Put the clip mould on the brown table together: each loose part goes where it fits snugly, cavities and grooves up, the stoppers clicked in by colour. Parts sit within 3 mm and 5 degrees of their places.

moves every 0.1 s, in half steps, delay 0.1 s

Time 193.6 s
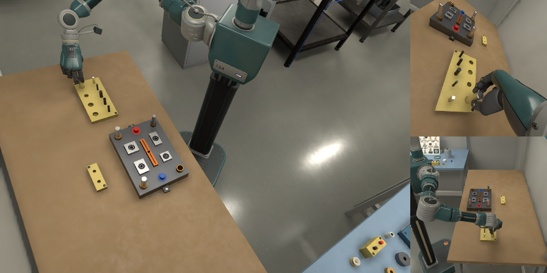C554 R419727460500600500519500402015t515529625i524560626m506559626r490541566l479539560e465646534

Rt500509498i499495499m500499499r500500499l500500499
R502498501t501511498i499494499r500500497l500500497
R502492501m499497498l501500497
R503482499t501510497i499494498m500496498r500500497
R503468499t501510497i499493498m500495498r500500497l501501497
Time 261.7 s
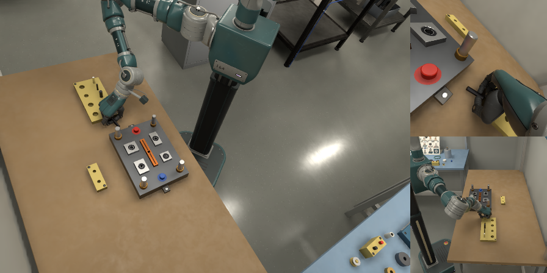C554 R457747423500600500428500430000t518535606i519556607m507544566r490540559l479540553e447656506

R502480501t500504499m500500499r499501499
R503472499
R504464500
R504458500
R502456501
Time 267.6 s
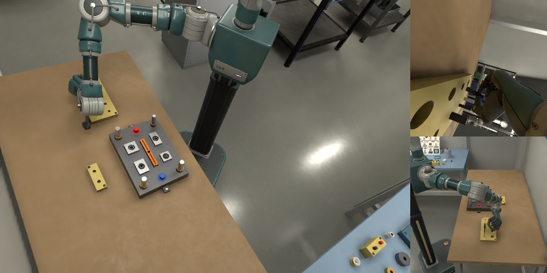C554 R427731455519547586403497523000t517535606i519556607m507544564r490541557l478541552e442651468

R501506498
R501508496
R503508497
R503508499
R501506498
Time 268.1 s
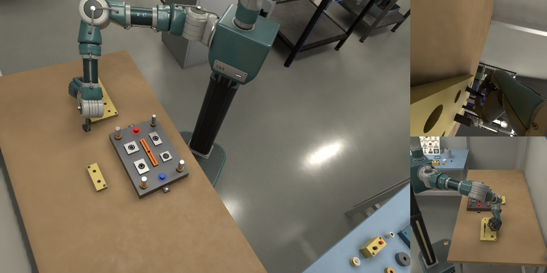C554 R427733454519547586403497523000t517535606i519556607m507544564r490541557l478541552e442652466

R501506496
R501506496
R503506499
hold
hold
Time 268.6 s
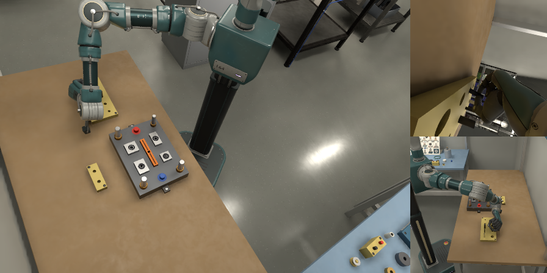C554 R427735453519547586403497523000t517535606i519556607m507544564r490541557l478541552e442654464

hold
Rt500502499i500498499
Rt499500500i500499500
Rt500499500i500501500
Rt500498500i500502500
Rt501497500i500503499
Rt500496501i499503499
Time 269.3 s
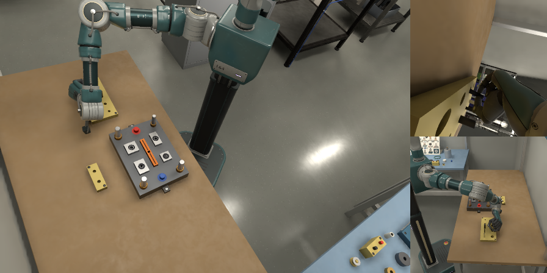C554 R427735453519547586403497523002t517534606i518558608m507544564r490541557l478541552e442654464

Rt500494501i499507500m500499504r500499502l500499502
Rt500496500m500500506r501497503l501497503
Rm500499507r500499506l500498505
Rm499500506
R501494498i500501500r500500503
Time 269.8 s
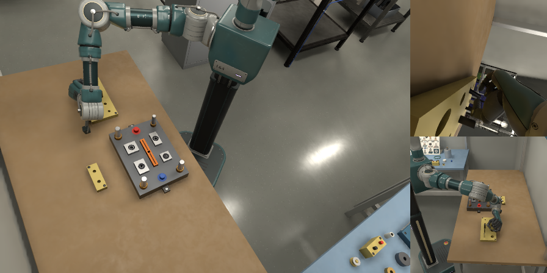C554 R427735453519547586403497523011t517528607i518565607m507544570r490539561l479539555e442654464

R501488492r500500502l501501503
R498478482m500500501r500500502l501500502
R498472476
R496466471r500501501l500500501
R495460468
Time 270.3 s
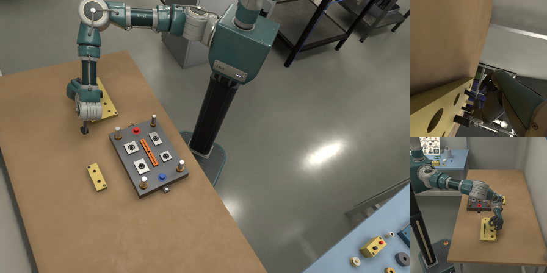C554 R426732450519547586403497523012t518528606i518566608m506543574r490540565l479539559e443652463

R497466475r500500501e503484480
R501482487
hold
hold
hold
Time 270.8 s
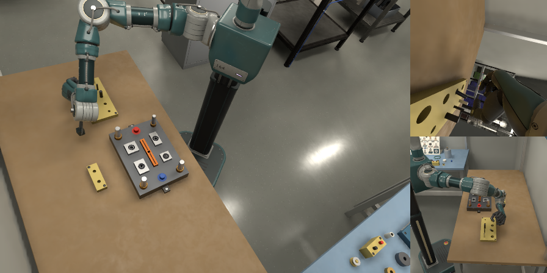C554 R425725444519547586403498523012t518528606i518566608m506543574r490540566l479539560e443649460

Rt500499501i500501502m500500501
Rt500494509i499509511m500501512
Rt501480517i500522517m499512533
Rt498467516i503534514m499542548
Rt500469509i506529506m500555540
Rt498480501i505514501m501547519
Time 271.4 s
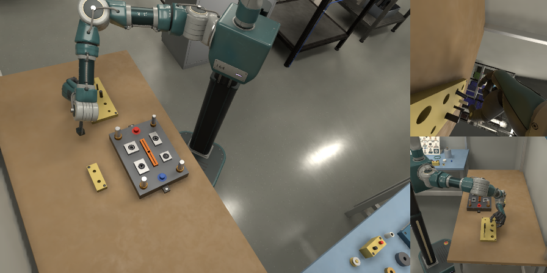C554 R425726444519547586403497523046t518510623i517589625m505554607r490540566l479539560e443649460

Rt498490498i504505499m501529502
Rm501513499
hold
hold
R503488503490500503500t500510502i500495501m500493500
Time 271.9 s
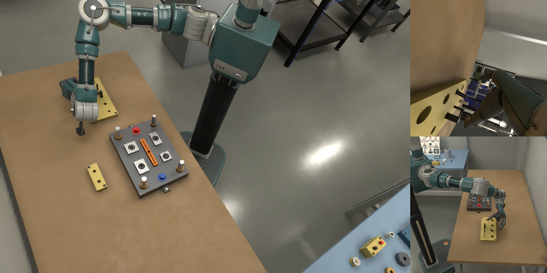C554 R425726444519547586403497523096t515488623i523605624m506606626r490540566l479539560e443649460

R503480503483498504500t500516502i500489501m500488500
R503478508474498507500t500515501i500488501
R505480508467498507500t500511500i500489500m500489500
R506482511463498507500t500509500i500489500m500489500
R506484511463498507500t500512500i500489500m500488500
